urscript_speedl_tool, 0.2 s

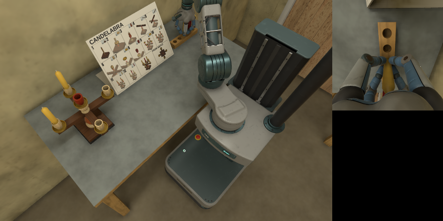R 118 880 1085, 0 100 0, 0 0 100, 18, tips 0 -18 158, 18 0 158, 0 19 158, -19 0 158. Base. Camera 938, 1 86 52, 100 -1 0

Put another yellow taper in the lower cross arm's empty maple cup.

speedl(in_tool([0.000, 0.000, 0.000, 0.00, 0.00, 0.00]), a=5)
rq_move(253)
set_thumb([0.000, 0.023, -0.010])
set_index([-0.032, 0.000, -0.018])
set_middle([0.000, -0.030, -0.015])
set_ring([0.034, 0.000, -0.014])
set_base([0.000, 0.000, 0.00])
